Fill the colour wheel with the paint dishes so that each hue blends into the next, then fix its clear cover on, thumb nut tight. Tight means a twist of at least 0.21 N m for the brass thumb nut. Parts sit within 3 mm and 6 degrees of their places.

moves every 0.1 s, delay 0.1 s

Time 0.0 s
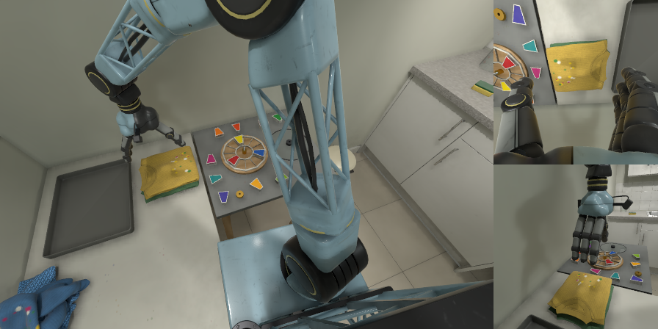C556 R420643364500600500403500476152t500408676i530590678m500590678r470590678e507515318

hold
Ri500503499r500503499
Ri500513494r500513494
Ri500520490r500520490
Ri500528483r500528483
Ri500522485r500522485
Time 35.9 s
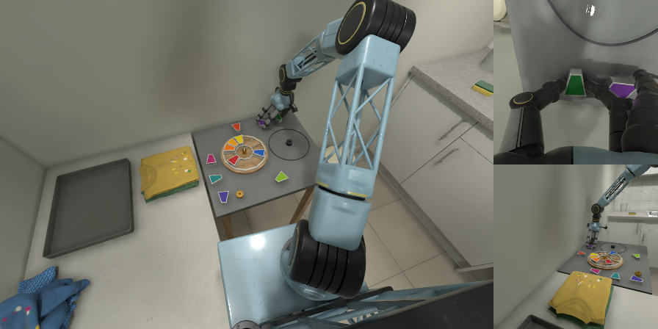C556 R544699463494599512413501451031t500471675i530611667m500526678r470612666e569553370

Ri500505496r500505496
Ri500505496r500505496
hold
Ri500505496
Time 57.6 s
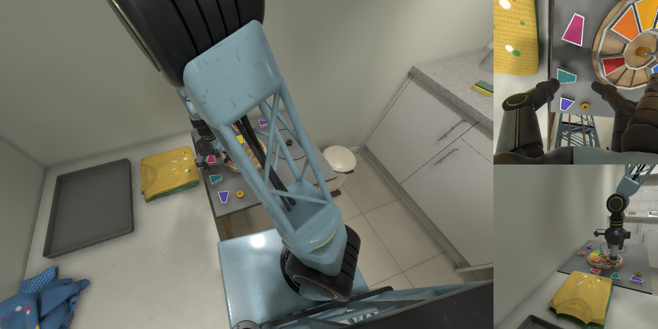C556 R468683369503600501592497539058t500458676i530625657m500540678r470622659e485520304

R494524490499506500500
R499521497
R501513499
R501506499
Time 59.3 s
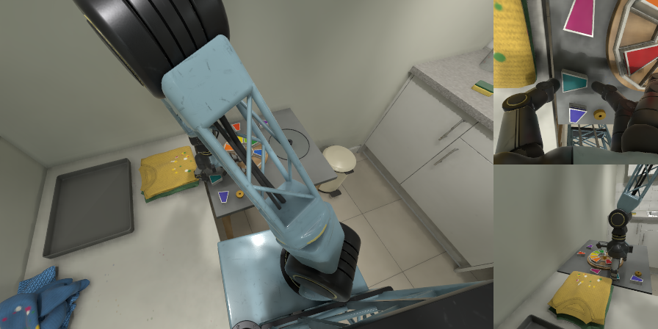C556 R467696366503600501594497534058t500458676i530625657m500540678r470622659e478526311

R500505499
R500505500
R500505501
R500503500
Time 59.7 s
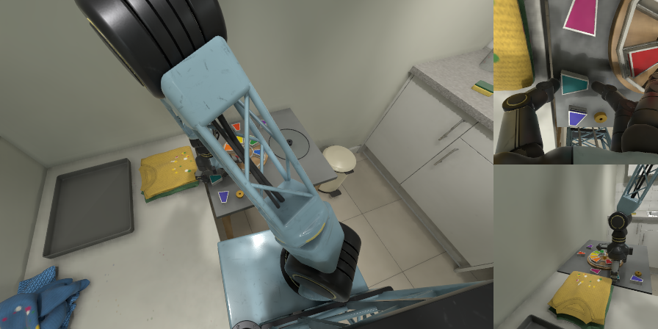C556 R467699366503600501594497535058t500458676i530625657m500540678r470622659e477528312

R500501500
hold
hold
hold
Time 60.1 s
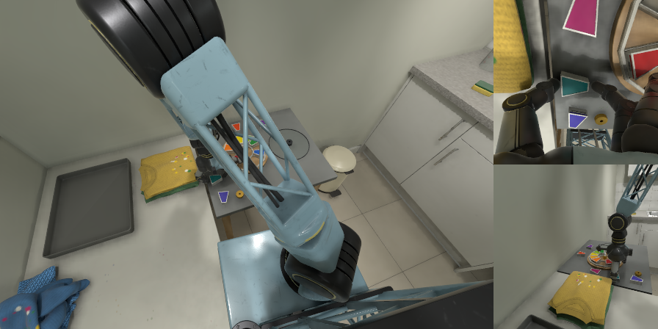C556 R467699366503600501594497535058t500458676i530625657m500540678r470622659e477528313

Rt500506500m500498501
Rt500503501
Rt500503501
Rt500503501m500498501
Rt500504501m500498501
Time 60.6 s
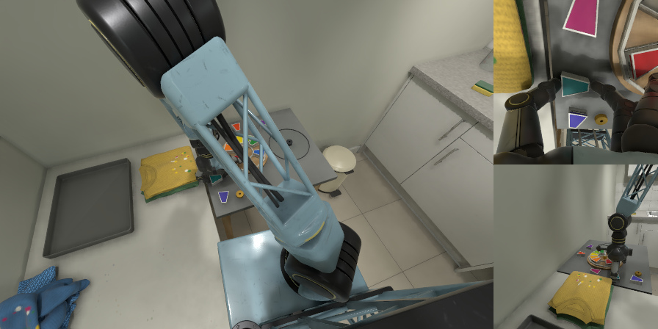C556 R467699366503600501594497535053t500462677i530625657m500538679r470622659e477528313

Rm500498501
Rt500504501m500497501
Rt500505500
Rm500496500
Rt500504500m500495500
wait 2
R501496500m500495499
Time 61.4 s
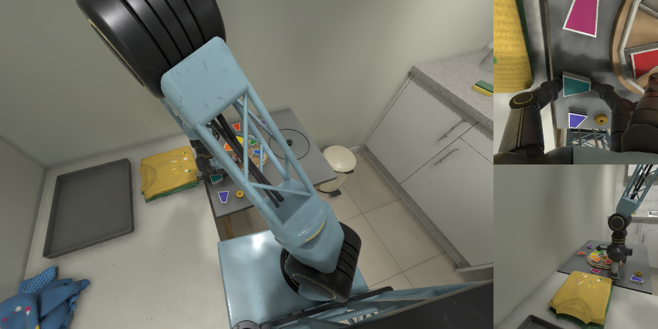C556 R467699366503600501594497535048t500465678i530625657m500537681r470622659e477528312

R501491500
R500482500
R501473501501499500500
R505468503500495500500
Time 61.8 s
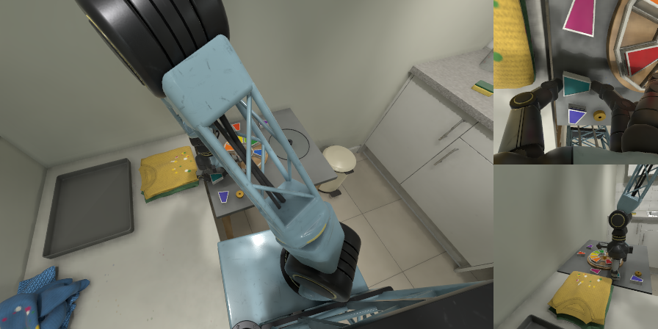C556 R467693366503600501594497535048t500465678i530625657m500537681r470622659e480523307

R508468506500490500500
R511479510500485500500
R513492511500482500500
R513499512500481499500
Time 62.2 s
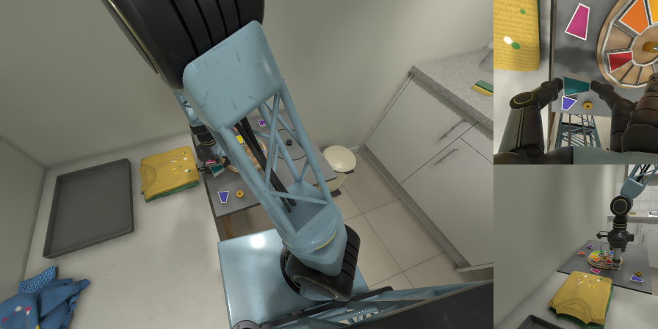C556 R471683369503600502586497551048t500465678i530625657m500537681r470622659e489518306

R513499511500481499500
R513498511500482500500
R514498512500482500500
R514498512500482500500
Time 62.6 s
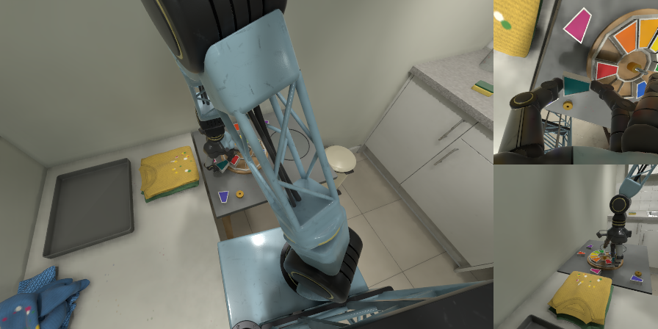C556 R477682374502600503568496573048t500465678i530625657m500537681r470622659e495517311

R513498512500482500500
R514498512500482500500
R514498511500482500500
R513498511500481500500
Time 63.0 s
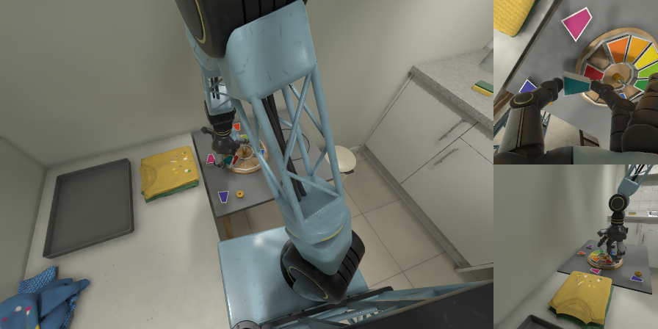C556 R483681379502600503545496589048t500465678i530625657m500537681r470622659e501516315

R513498511500481500500
R514498511500482500500
R514498511500482500500
R514498511500482500500
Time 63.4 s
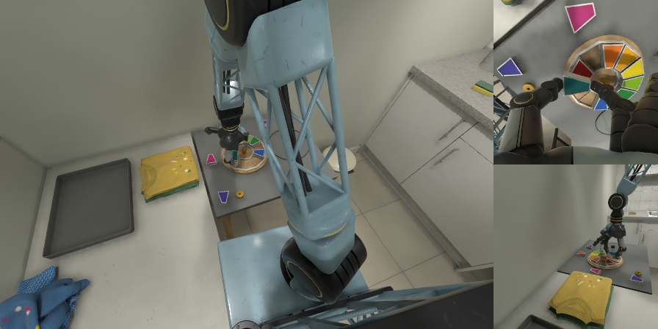C556 R489681384501600504517496598048t500465678i530625657m500537681r470622659e507516320

R513499512500482500500
R513498512500481500500
R514498511500481500500
R512498510500482500500
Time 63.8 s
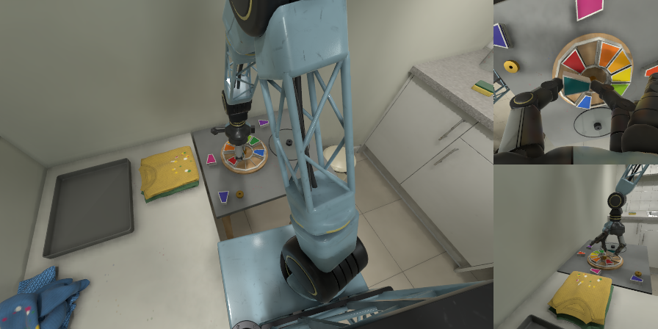C556 R494680390500600504488496599048t500465678i530625657m500537681r470622659e514516324

R510499508500482500500
R509500507500482500500
R509500507500482500500
R508500507500481500500
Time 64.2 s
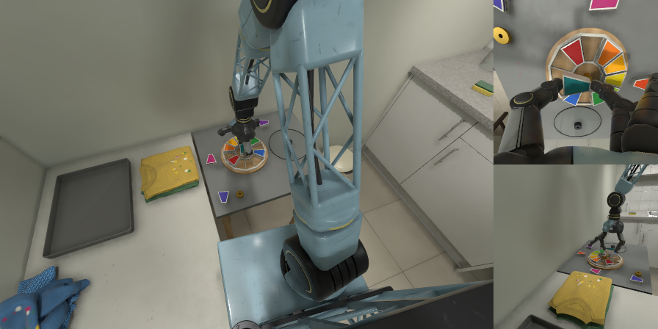C556 R499680393499600503461496592048t500465678i530625657m500537681r470622659e519516327

R507500506500481500500e509502507
R507501506500482500500
R507501507500482500500
R508500507500482500500
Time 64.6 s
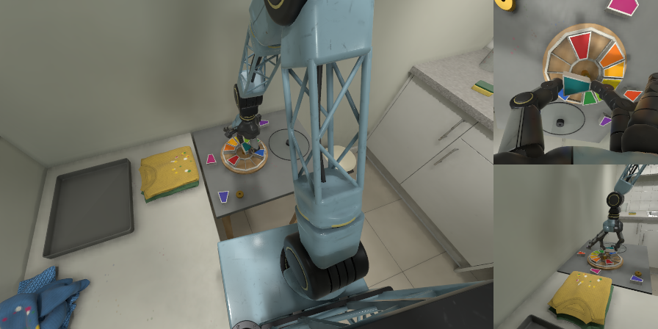C556 R502680396498600503436497577048t500465678i530625657m500537681r470622659e524517331

R508500506500482500500
R508500506500481500500
R508501506500481500500
R507500506500482501500
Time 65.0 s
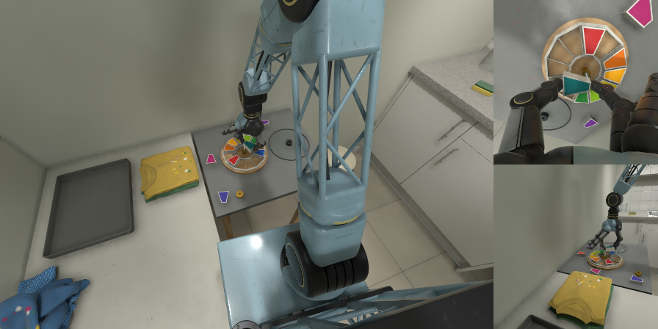C556 R505681399497600502417497555048t500465678i530625657m500537681r470622659e529517333

R507500507500482500500
R508500507500482500500
R508501506500481500500
R508500506500481500500
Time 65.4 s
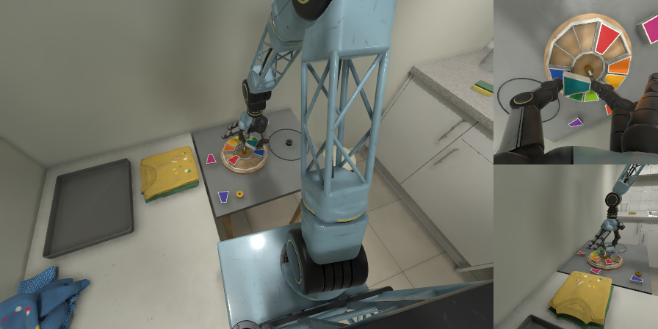C556 R509681402497600501405497530048t500465678i530625657m500537681r470622659e535519336

R508500507500482500500
R507500507500482500500
R508501506500482500500
R508501506500482500500
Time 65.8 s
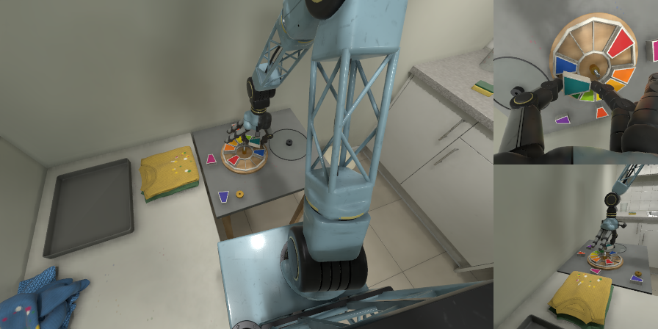C556 R512681405497600500400497501048t500465678i530625657m500537681r470622659e540520339

R508502506500482500500
R507508506500482500500
R506515506500484500500
R504521504500490500500
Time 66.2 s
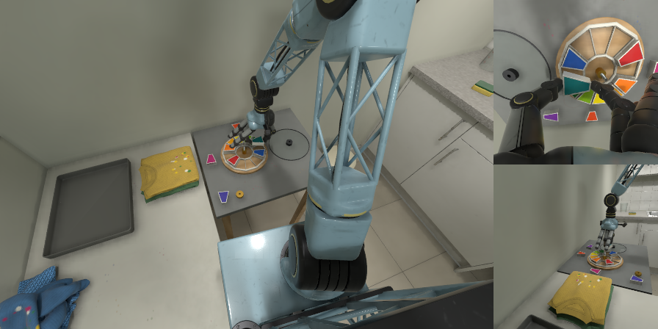C556 R515684408497600499404497474048t500465678i530625657m500537681r470623659e545523344

R502523501
R501518500
R501511500
hold
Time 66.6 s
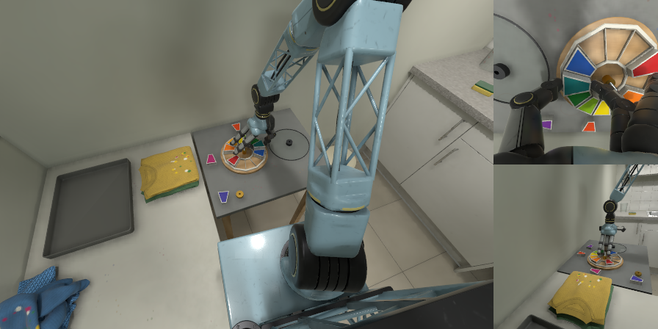C556 R516692408497600499405497468048t500465678i530625657m500537681r470623659e545528349

R500500499
hold
hold
R500500500500499500500
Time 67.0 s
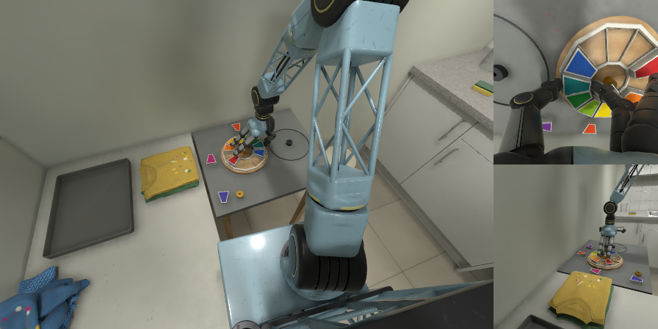C556 R516693408497600499405497468048t500465678i530625657m500537681r470623659e545527349

hold
R500500500
R500500500501500500500
R500501500
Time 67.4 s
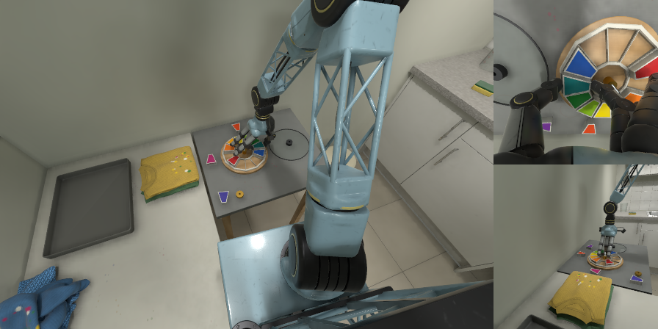C556 R516693408497600499406497467048t500465678i530625657m500537681r470623659e545527349

R499502500501500500500
R499503501501500500500
R500503501
R500502500
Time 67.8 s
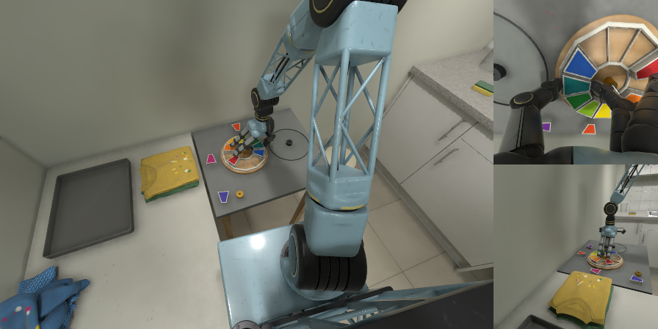C556 R516694408497600501406497467048t500465679i530625657m500537680r470623659e544528350

R500502500
hold
hold
hold
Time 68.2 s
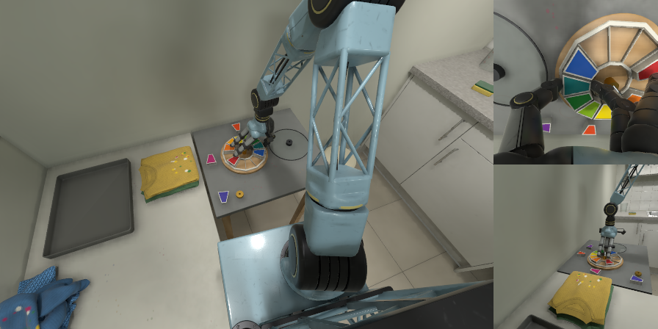C556 R516695408497600501406497467048t500465679i530625657m500537680r470623659e544528350

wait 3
Rt500502500m500498500r500501499
Rt500499500m500499500r500501500
Rm500501500
Rt500499500r500501499
Rt500499500m500501500r500500501
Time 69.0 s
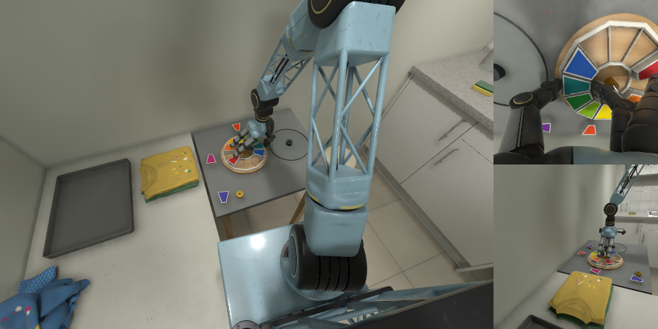C556 R516695408497600501406497467051t500464679i530625657m500538681r470623659e544528350

Rt500498500m500501500r500501500
Rm500500499
R500498499t500496499m500503499
R500494499t500492498m500504499
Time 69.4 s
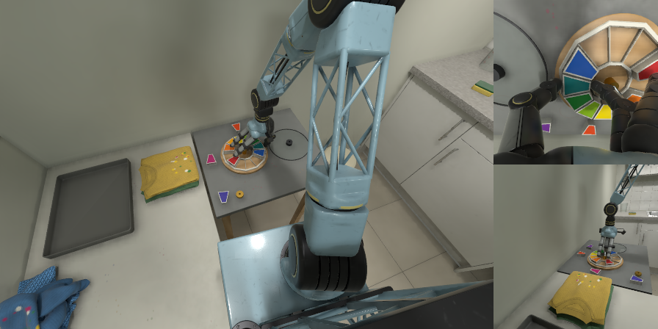C556 R515694408497600501406497467053t500462678i530625657m500539680r470623659e544528350

R500487501t500492498m500506499r500501499
R500480504r500501499e500490487
R502478513500501500500t500498499m500502499r500501499
R505480524500503500500m500499499r500501499
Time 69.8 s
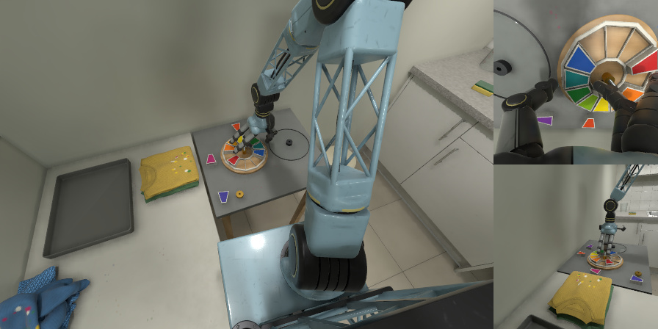C556 R516687411497600501405497468066t500455677i530625657m500544679r470624658e544525346

R507487533499504499500t500501499m500498499
R508496536499504499500
R507502539500504499500
R508504541500504499500
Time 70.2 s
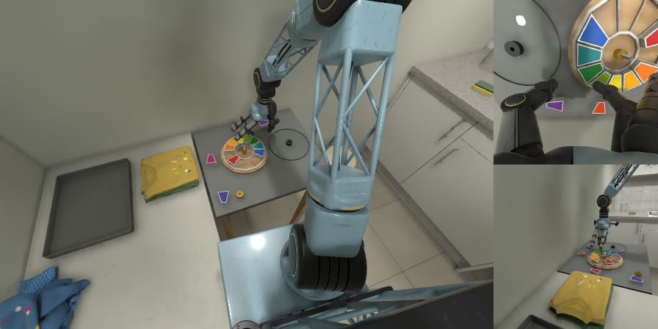C556 R519684426498600500404498473063t500456676i530625657m500542678r470624657e546529351

R507503541500504499500
R507502541501504499500
R507503539501504499500
R507505537500504499500
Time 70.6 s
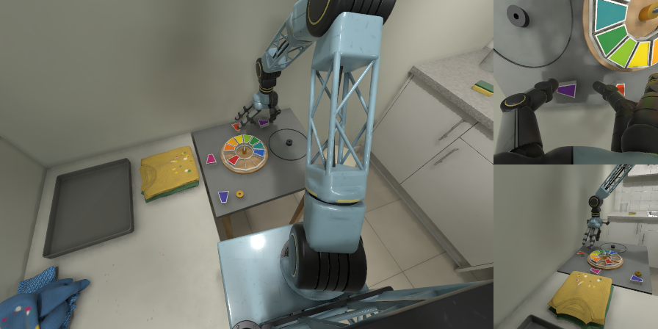C556 R522685444499600500402499479063t500456676i530625657m500542678r470624657e546538361

R506511529
R504516518501501500500
R502515508
R500511502
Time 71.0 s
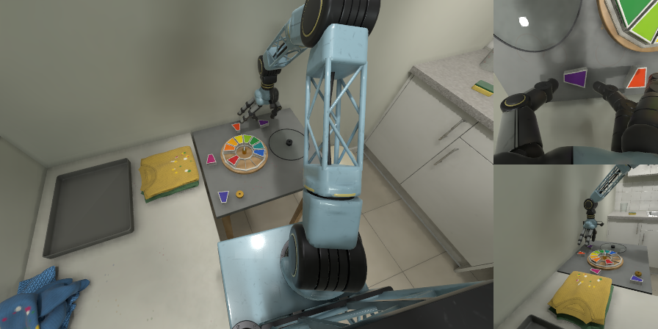C556 R524691453500600499402500482063t500456676i530625657m500542678r470624657e546546368

R500506500
R500502500
hold
hold
R500500500
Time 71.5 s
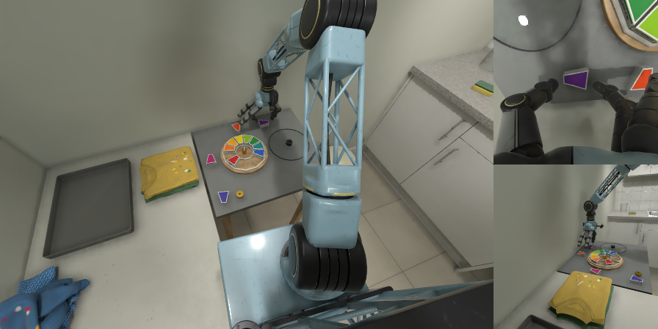C556 R524692453500600500402500482063t500456676i530625657m500542678r470624657e546547368

R500502500
R500504500500501500500
R500505500
R500505500500500499500
R500505500
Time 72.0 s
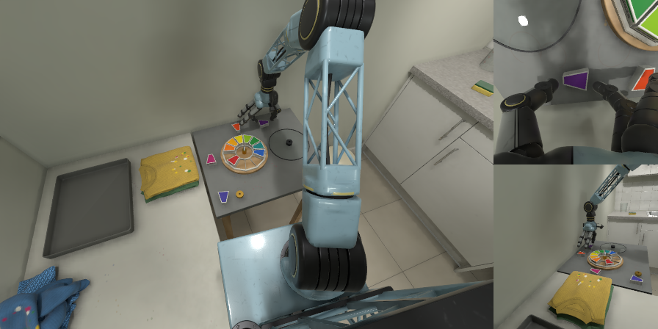C556 R524694453500600500402500483063t500456676i530625657m500542678r470624657e545548369

R500506500
R501506500
R501506500
R500506500
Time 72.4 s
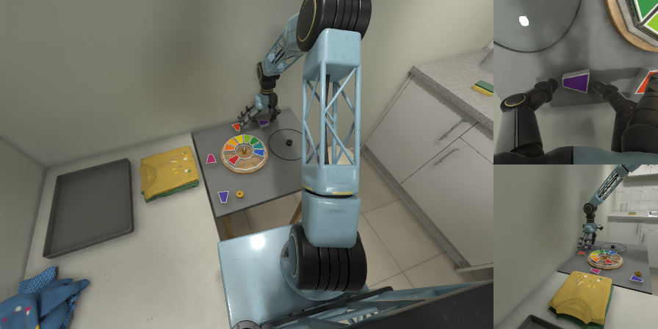C556 R524697453501600500402501482063t500456676i530625657m500542678r470624657e545549370

R500505500
R500504500
R500503500
hold
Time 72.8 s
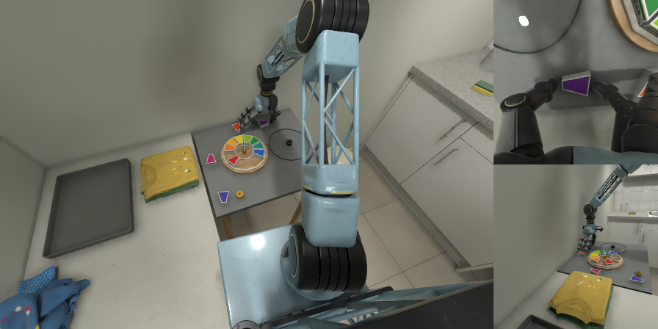C556 R524699453501600500402501482063t500456676i530625657m500542678r470624657e545550371

hold
hold
Rt500504500m500496500
Rt500505500m500495500
Rm500495500
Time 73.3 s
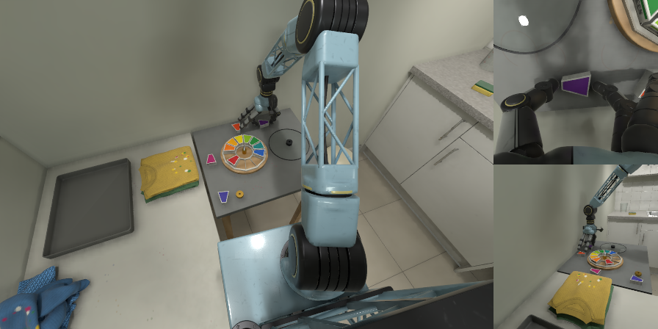C556 R524699453501600500402501482058t500458676i530625657m500540678r470624657e545550371

Rt500505500m500495500
Rt500505500m500495500
Rt500505500m500495500
Rt500500501m500495500
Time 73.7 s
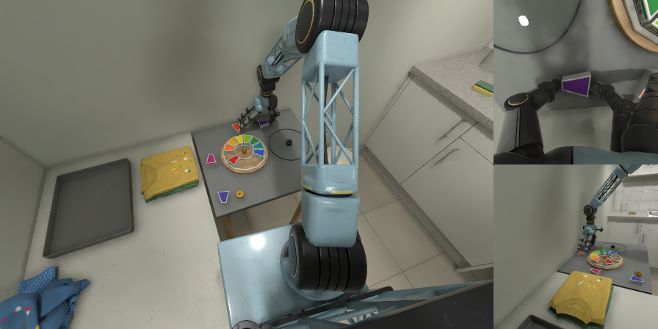C556 R524699453501600500402501482049t500462676i530625657m500535679r470624657e545550371

Rt500502500i500499501m500496499r500499501
Rt500505499i500495504m500491498r500495505
Rt500509498i500493506m500488497r500493506
Ri500493506r500493506
R500500500t500509498i500492506m500487497r500492506
Ri500492506r500492506
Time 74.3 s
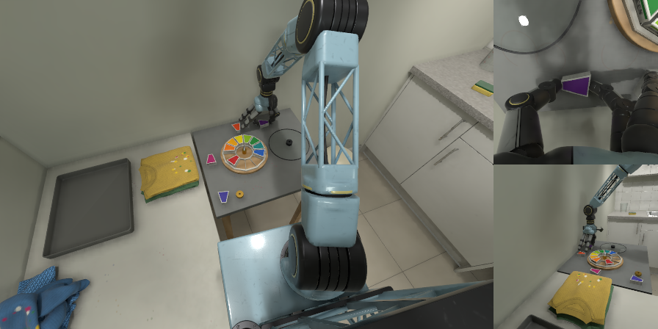C556 R524699453501600500402501482047t500463676i530618663m500534678r470618663e545550371

Ri500492506r500492506
Ri500492505r500492505
R500497500i500492505r500492505
R500493500
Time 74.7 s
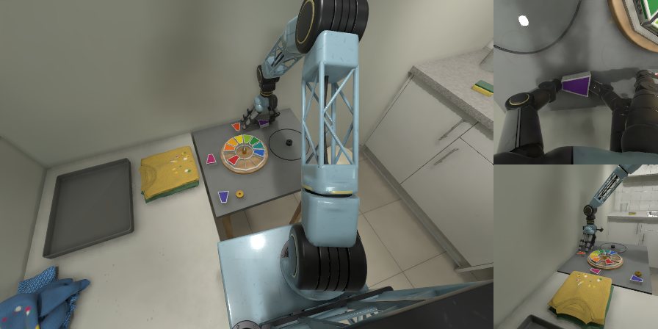C556 R524699453501600500402501482047t500463676i530607670m500534678r470607670e545550371

R500485499i500494503r500494503
R500476499
R499468495500498500500i500495502r500496502
R498463489500494500500i500495502r500496502
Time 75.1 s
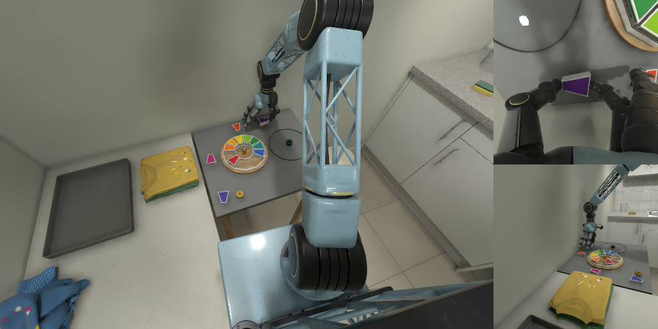C556 R524691453501600500402501482047t500463676i530600674m500534678r470601674e546544367

R496470482500489500500i500495502r500496502
R496484476499485500500
R496496473499482500500
R495499472499482500500r500498501
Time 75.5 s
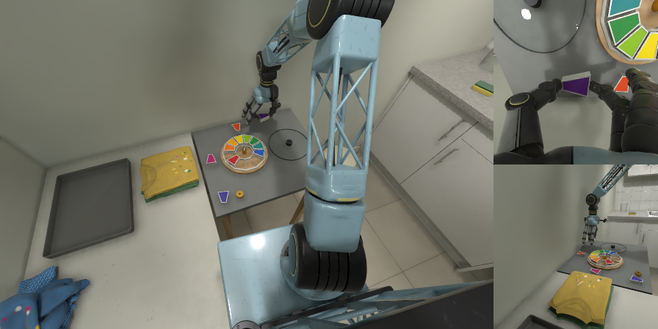C556 R523681444501600500407501464047t500463676i530595676m500534678r470597676e548536358

R494498472500482500500
R493497473500482500500
R495498472499482500500
R495499472499482500500
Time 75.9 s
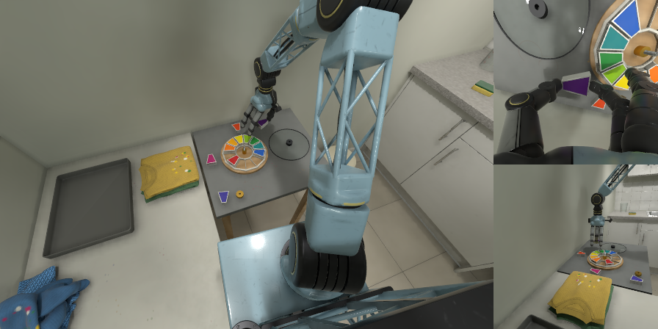C556 R520680432501600501420501440047t500463676i530595676m500534678r470596676e550530353

R495499472499482500500
R494498473500482500500
R493499473500482501500
R492499475499482501500
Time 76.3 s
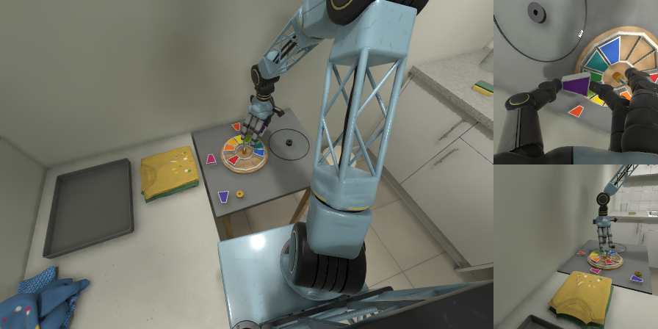C556 R517680420501600501440501420047t500463676i530595676m500534678r470596676e552526347

R492500476499482500500
R491500478499482500500
R492500478499482500500
R492500478500482500500
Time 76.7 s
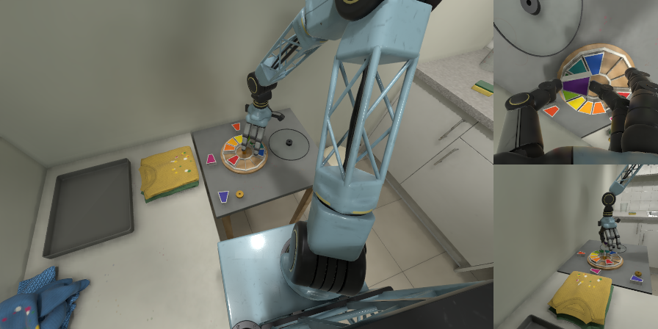C556 R514680409500600500465500406047t500463676i530595676m500534678r470596676e554523343

R490500478500482500500e497494492
R491500478499482500500
R491500478499482500500
R492500479500482500500
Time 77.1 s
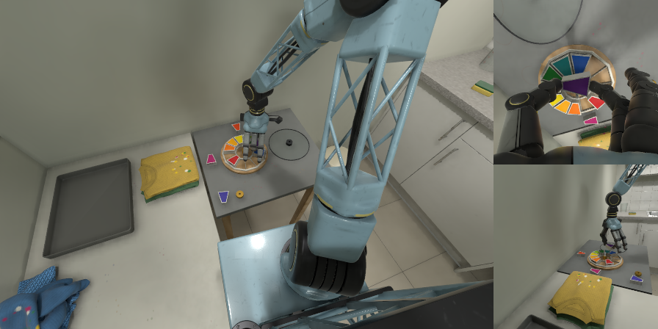C556 R510680400500600500492500400047t500463676i530595676m500534678r470596676e553521340

R491501479500482500500
R491501478499482500500
R491506480499483500500
R491515481500484500500
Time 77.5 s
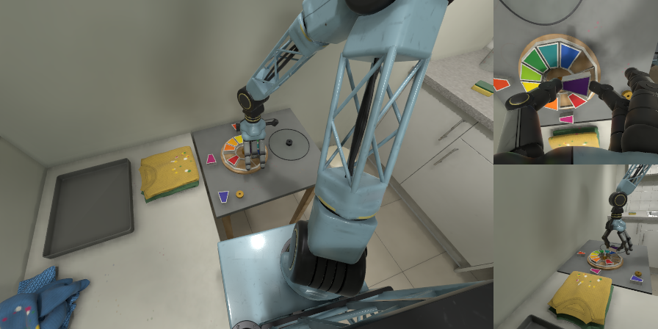C556 R506681390501600500520500402047t500463676i530595676m500534678r470596676e553520338

R493522486500489501500
R497525493500495500500
R500520498
R499513500
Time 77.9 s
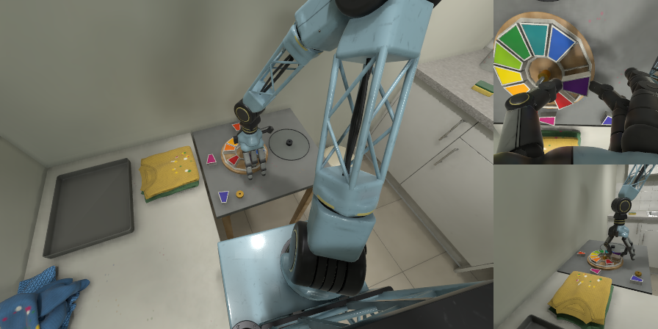C556 R503690385501600500533500406047t500463676i530595676m500534678r470595676e549524344

R500506499
R500502500
R500500500
hold
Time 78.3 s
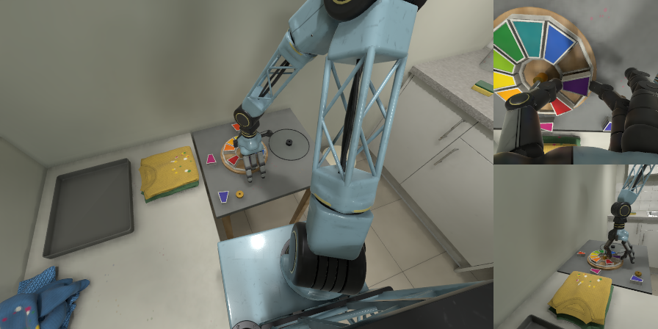C556 R504693385501600501533500406047t500463676i530595676m500534678r470595676e549525346

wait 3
R501501500500499500500
hold
R501502500
R501504500
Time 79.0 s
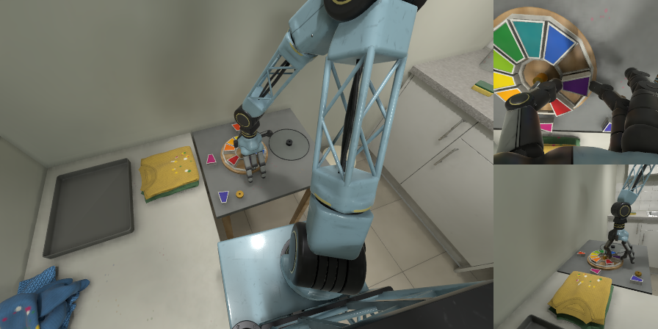C556 R504693385501600501534500406047t500463676i530595676m500534678r470595676e549525346

R501504500
R500503500499500500500
R500501500
hold
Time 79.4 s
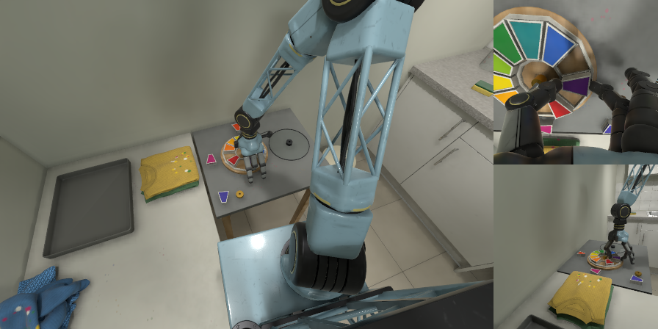C556 R504695385501600500534499406047t500463676i530595676m500534678r470595676e549526348

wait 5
Rt500506499m500491498
Rt500502500m500497500
Rt500499500m500501500
R500501500
Rt500499500m500501500
R500500500t500499500
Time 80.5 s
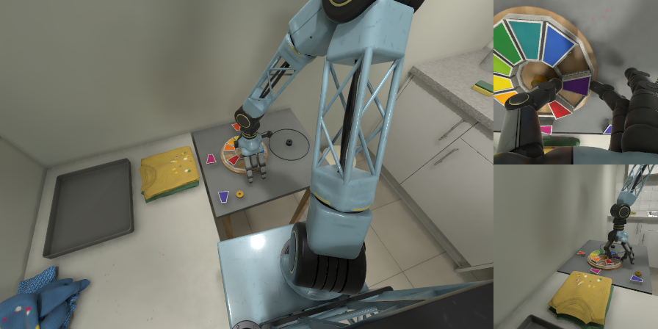C556 R504695386501600500534500406050t500462676i530595676m500536678r470595676e549526348

Rt500497500m500502500
hold
Rt500497500
Rt500497500
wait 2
R500496501t500495500m500501500
R499490501t500492500i500511494m500505500r500511494
